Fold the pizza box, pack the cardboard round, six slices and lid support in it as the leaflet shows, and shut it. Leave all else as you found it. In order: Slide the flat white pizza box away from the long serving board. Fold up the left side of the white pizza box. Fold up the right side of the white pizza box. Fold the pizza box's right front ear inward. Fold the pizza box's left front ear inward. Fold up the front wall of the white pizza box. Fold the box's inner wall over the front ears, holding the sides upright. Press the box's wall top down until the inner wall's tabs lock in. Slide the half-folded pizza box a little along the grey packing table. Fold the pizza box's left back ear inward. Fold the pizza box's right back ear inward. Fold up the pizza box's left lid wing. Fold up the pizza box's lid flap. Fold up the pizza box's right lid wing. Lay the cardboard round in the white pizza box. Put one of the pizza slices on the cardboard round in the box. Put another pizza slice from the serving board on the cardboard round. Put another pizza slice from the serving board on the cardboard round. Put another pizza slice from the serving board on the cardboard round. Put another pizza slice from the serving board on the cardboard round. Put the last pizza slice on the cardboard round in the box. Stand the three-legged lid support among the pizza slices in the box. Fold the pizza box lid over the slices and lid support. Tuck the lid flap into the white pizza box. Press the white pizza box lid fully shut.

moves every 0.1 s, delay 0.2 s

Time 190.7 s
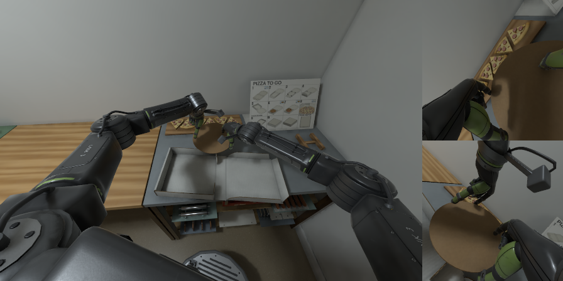C546 R522628374492597522467476591057t515498624i515596625m506544574r490540566l478539560e584576283 L484629389478596485491483402057t515502625i515404626m506456574r490460566l479461560e433571322 E519546

B497503504
Li501503501 B495504506
B494505507
B494506508
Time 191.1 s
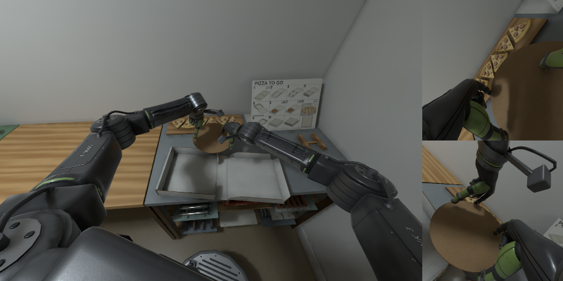C546 R521628374492597522467476591057t515498624i515596625m506544574r490540566l478539560e585576283 L483629389478596485491483402057t515502625i515404625m506456574r490460566l479461560e434571322 E519546

B494507508
Rt502504501 B493507509
Li501503500 B492507509
B492506509
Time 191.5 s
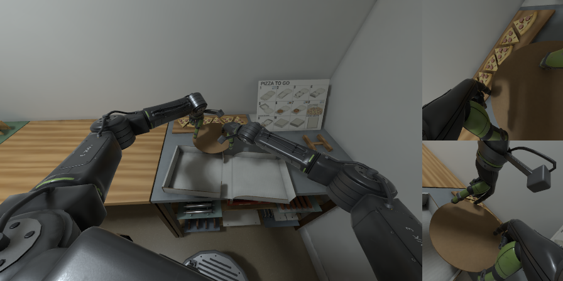C546 R522628374492597522467476591057t515498624i515596625m506544574r490540566l478539560e584576283 L483629389478596485491483402057t515502625i515404626m506456574r490460566l479461560e433571322 E519546

B493506509
B494506508
B494506507
Rt502505500 B494505507
